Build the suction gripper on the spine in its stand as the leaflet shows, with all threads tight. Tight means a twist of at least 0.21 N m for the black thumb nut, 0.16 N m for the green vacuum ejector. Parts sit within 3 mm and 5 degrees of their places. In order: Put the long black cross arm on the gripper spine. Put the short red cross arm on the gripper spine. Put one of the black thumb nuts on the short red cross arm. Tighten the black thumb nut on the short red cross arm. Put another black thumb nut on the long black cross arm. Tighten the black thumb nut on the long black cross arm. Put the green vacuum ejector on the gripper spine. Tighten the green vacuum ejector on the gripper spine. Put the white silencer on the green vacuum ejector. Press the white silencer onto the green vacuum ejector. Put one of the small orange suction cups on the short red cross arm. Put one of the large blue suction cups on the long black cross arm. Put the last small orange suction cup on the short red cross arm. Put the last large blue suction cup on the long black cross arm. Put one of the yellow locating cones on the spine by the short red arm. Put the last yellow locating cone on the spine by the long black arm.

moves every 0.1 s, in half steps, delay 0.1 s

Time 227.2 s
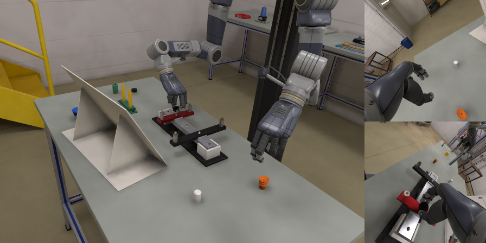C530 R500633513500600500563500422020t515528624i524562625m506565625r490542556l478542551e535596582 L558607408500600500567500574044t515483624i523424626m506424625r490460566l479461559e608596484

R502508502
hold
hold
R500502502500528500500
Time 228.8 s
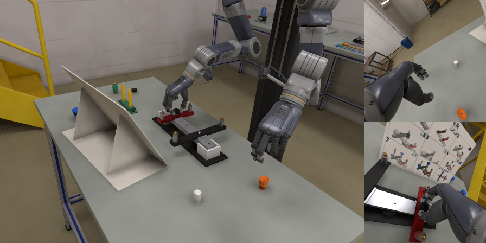C530 R499635513501600500401501485020t515527624i524561625m506564625r490542556l478542551e577588576 L558607408500600500567500574044t515483624i523424626m506424625r490460566l479461559e608595484

R496504510502616502500e515466374
R494502510502618500500
R496502512500618500500
R496502512500614502500t500522493i498491497r500501500
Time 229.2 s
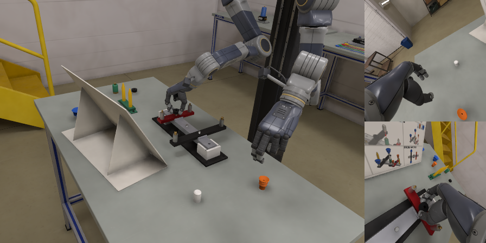C530 R499635513501600500418501557020t515527624i524560625m506564625r490542556l478542551e580582555 L558608408500600500567500574044t515483624i523424626m506424625r490460566l479461559e608596484

R498502512502596502500
R498500512502576500500
R500500512500544500500t502523493i498493498
hold
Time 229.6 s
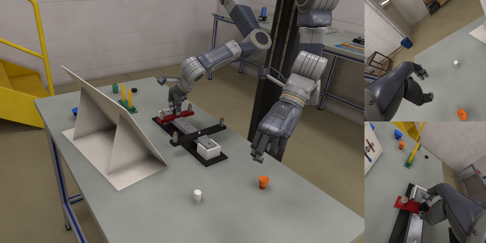C530 R499635514500600500468501595020t513526624i524559625m506564625r490543556l478542551e572572533 L558608408500600500567500574044t515483624i523424626m506424625r490460566l479461559e608596484

R500500510502504500500
hold
hold
hold
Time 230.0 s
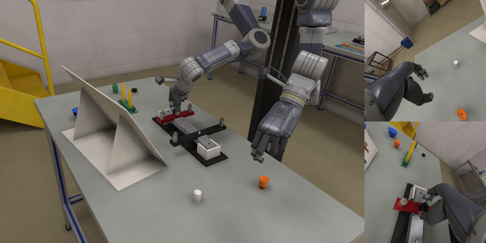C530 R499635514500600500471500596021t513526624i523560625m506563625r490543556l478542551e571571531 L558607408500600500567500574044t515483624i523424626m506424625r490460566l479461559e608596484

Rt504523493
hold
hold
hold
hold
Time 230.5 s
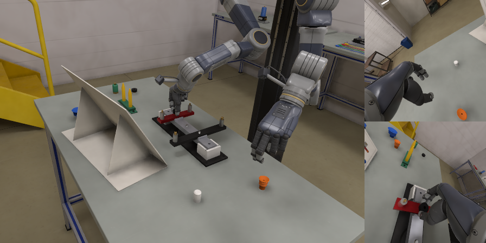C530 R499635514500600500471500596021t514526624i523560625m506563625r490543556l478542551e571571531 L558607408500600500567500574044t515483624i523424626m506424625r490460566l479461559e608596484

R500502510500498500500t501512497i499497499m500495498
R500502510500496500500t499500500i500499500m500499500
R500502510500496500500t500499500i500502500m500502500
R500502508500492500500t500498500i500503500m500503500
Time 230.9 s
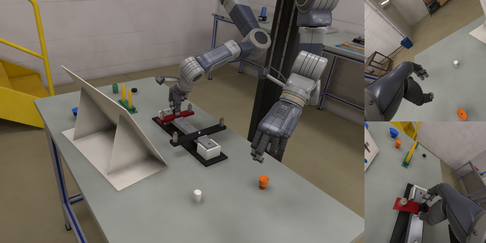C530 R499635514500600500468501595024t514523625i523560625m506563625r490543556l478542551e571571532 L558607408500600500567500574044t515483624i523424626m506424625r490460566l479461559e608596484

R500500506500470500500t500498499i500505500m500505500
R502500506500442500500t500496499i500510500m500507500r500499502l500499501
R504500506500414500500t500497500r500500504l501497503
R502500504500396502500t500499500i500506500r500499504l500499504
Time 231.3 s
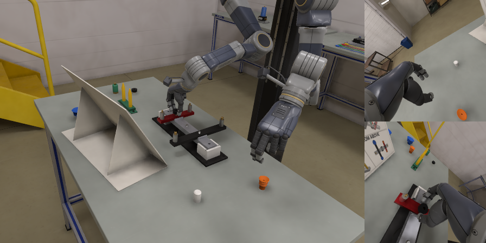C530 R499636515501600500433501574037t515518624i523570625m506571625r490542558l478540552e578577544 L558608408500600500567500574044t515483624i523424626m506424625r490460566l479461559e608596484

R502500504500390502500t500502501m500502501r500497504l501499503e516558636
R502500502500388500500t500503500r500498504l500501504
R500498500500388498500r500499505
R500496500500392500500r500501503l500500503
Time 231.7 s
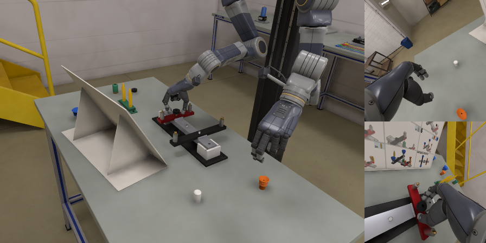C530 R499636515500600500401500510037t515520624i523572625m506573625r490540563l478540557e580586567 L558607408500600500567500574044t515483624i523424626m506424625r490460566l479461559e608596484

R502496500500398500500r500500502e486510574
R504498502500402500500r500500501
R504500502500404500500l501500501
R502500502500406500500
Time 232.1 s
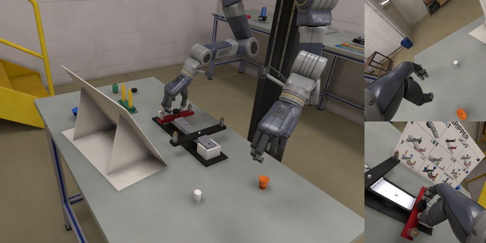C530 R499635514500600501421500439036t515521624i523572625m506573626r490540566l478540559e575590585 L558607408500600500567500574044t515483624i523424626m506424625r490460566l479461559e608596484

R500500502500404498500l501499501
R502502502500398498500
R504502502500394498500
R504502502500390498500
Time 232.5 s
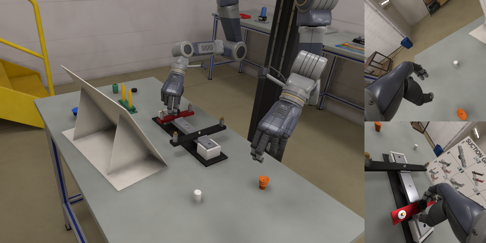C530 R498635514499600500493500400036t515521624i523572625m506573626r490540566l479539560e558595587 L558607408500600500567500574044t515483624i523424626m506424625r490460566l479461559e608596484

R504502504500386498500
R504502506502386496500
R504502506502386496500
R504502506502386498500
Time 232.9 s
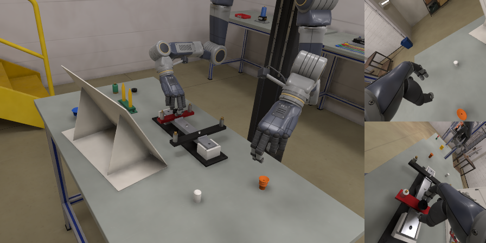C530 R499635513499600499570500429037t515521624i523572625m506573626r490540566l479539560e533596581 L558607408500600500567500574044t515483624i523424626m506424625r490460566l479461559e608596484

R504500506502386498500
R504500506504386498500e399464461
R502500506502388500500
R500500506502392500500
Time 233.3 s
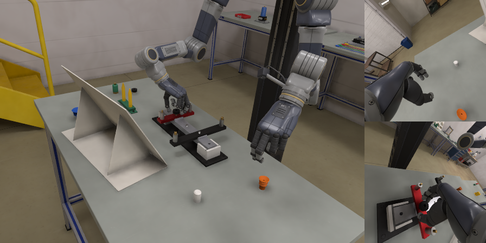C530 R499635514499600499600501506037t515521624i523572625m506573626r490540566l479539560e512589572 L558607408500600500567500574044t515483624i523424626m506424625r490460566l479461559e608596484

R502500502502394500500e431454460
R502500502500394500500e425442468
R502500504500392500500e433440468
R502500504500404498500e449448469
